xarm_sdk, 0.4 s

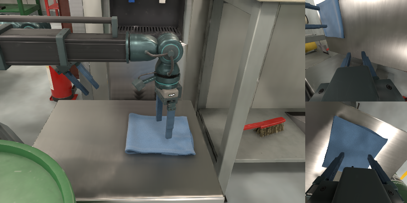R 510 -617 478, 0 0 -100, -50 -87 0, 76. L 448 -342 521, 41 -40 -82, -58 58 -57, 33. Camera 56 -971 909, 64 57 -52, 68 -74 3
right.set_servo_cartesian([509.6, -616.9, 478.2, 179.8, 0.2, -30.1])
right.set_gripper_position(812)
left.set_servo_cartesian([448.4, -341.8, 521.3, -145.2, 0.2, -135.0])
left.set_gripper_position(355)

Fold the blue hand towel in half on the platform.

right.set_servo_cartesian([510.4, -604.3, 478.3, 179.8, 0.3, -41.2])
left.set_servo_cartesian([448.1, -341.7, 521.4, -145.3, 0.2, -135.0])
